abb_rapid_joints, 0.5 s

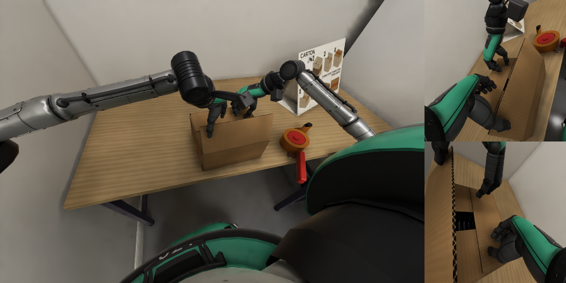R joints 11 60 0 110 79 -72 -26, 458 -318 939, 1 0 -100, 73 69 1, 19, tips 15 31 124, 21 65 126, 3 64 125, -12 65 122, -27 67 109. L joints 89 9 -86 102 58 -69 50, 399 -176 997, -1 1 -100, -68 73 1, 81, tips 19 4 124, 21 -92 125, 4 -92 125, -12 -93 122, -28 -93 108. Torso joints 279. Base. Camera 106 -29 1326, 55 -26 -80, -39 -92 3
T_ROB_R: MoveAbsJ [11.0,59.6,0.3,109.9,78.8,-71.9,-26.4], vmax, fine, tool0;
T_ROB_R: g_MoveTo 19.4;
T_ROB_R: Set_thumb [15.3,30.5,124.2];
T_ROB_R: Set_index [20.8,65.3,125.5];
T_ROB_R: Set_middle [3.3,64.5,125.3];
T_ROB_R: Set_ring [-12.1,65.2,121.8];
T_ROB_R: Set_little [-27.3,66.6,109.4];
T_ROB_L: MoveAbsJ [88.8,8.8,-85.9,101.6,58.1,-69.2,49.5], vmax, fine, tool0;
T_ROB_L: g_MoveTo 80.9;
T_ROB_L: Set_thumb [18.8,4.1,123.9];
T_ROB_L: Set_index [21.0,-91.9,125.5];
T_ROB_L: Set_middle [3.9,-91.6,125.2];
T_ROB_L: Set_ring [-12.3,-92.5,121.5];
T_ROB_L: Set_little [-27.6,-93.3,107.8];
Set_torso [279.5];
Set_base [0.0,0.0,0.0];

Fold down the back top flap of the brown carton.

T_ROB_R: MoveAbsJ [10.8,59.1,-0.5,108.9,78.3,-71.6,-27.2], vmax, fine, tool0;
T_ROB_R: g_MoveTo 32.4;
T_ROB_R: Set_thumb [14.3,20.8,125.9];
T_ROB_R: Set_index [21.6,70.6,127.1];
T_ROB_R: Set_middle [4.3,64.5,125.3];
T_ROB_R: Set_ring [-12.1,65.3,121.7];
T_ROB_R: Set_little [-27.2,66.7,109.4];
T_ROB_L: MoveAbsJ [85.3,7.7,-88.3,94.9,55.2,-64.0,45.8], vmax, fine, tool0;
T_ROB_L: g_MoveTo 60.4;
T_ROB_L: Set_thumb [12.1,-6.0,123.8];
T_ROB_L: Set_index [21.1,-91.3,125.4];
T_ROB_L: Set_ring [-12.3,-92.2,121.4];
T_ROB_L: Set_little [-27.2,-92.8,108.2];
Set_base [0.1,0.0,0.0];
